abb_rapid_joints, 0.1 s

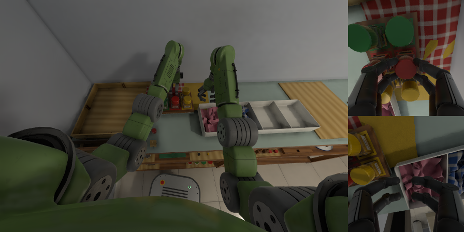R joints -9 17 81 14 118 150 -141, 575 -117 134, -4 0 -100, -3 -100 0, 20, tips 18 -18 130, 18 18 130, -18 18 130, -18 -18 130. L joints -11 38 47 24 127 139 -40, 648 91 107, 0 0 -100, 100 5 0, 30, tips 19 22 146, 18 -23 146, -18 -23 146, -18 22 146. Torso joints 664. Base. Head 9 57. Camera 104 10 657, 53 8 -84, 15 -99 0
T_ROB_R: MoveAbsJ [-9.2,17.0,81.1,13.6,118.1,150.4,-141.1], vmax, fine, tool0;
T_ROB_R: g_MoveTo 20.3;
T_ROB_R: Set_thumb [18.4,-18.3,130.2];
T_ROB_R: Set_index [18.4,17.9,130.4];
T_ROB_R: Set_middle [-18.4,18.3,130.1];
T_ROB_R: Set_ring [-18.4,-18.2,130.2];
T_ROB_L: MoveAbsJ [-10.6,37.9,46.5,24.2,126.8,139.2,-40.0], vmax, fine, tool0;
T_ROB_L: g_MoveTo 29.6;
T_ROB_L: Set_thumb [19.2,22.1,146.0];
T_ROB_L: Set_index [18.4,-23.5,146.1];
T_ROB_L: Set_middle [-18.4,-22.8,145.7];
T_ROB_L: Set_ring [-18.4,22.5,146.0];
Set_torso [664.1];
Set_base [0.0,0.0,0.0];
Set_head [8.7,57.4];

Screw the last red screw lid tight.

T_ROB_R: g_MoveTo 20.5;
T_ROB_R: Set_index [18.4,18.5,130.0];
T_ROB_R: Set_middle [-18.4,18.0,130.2];
T_ROB_R: Set_ring [-18.4,-18.5,130.3];
T_ROB_L: MoveAbsJ [-10.6,37.9,49.5,19.6,128.9,136.2,-60.9], vmax, fine, tool0;
T_ROB_L: g_MoveTo 14.7;
T_ROB_L: Set_thumb [18.6,9.7,141.5];
T_ROB_L: Set_index [18.4,-4.8,139.3];
T_ROB_L: Set_middle [-18.4,-6.3,140.0];
T_ROB_L: Set_ring [-18.4,5.1,140.1];
Set_base [0.0,0.1,0.0];
Set_head [8.8,57.3];
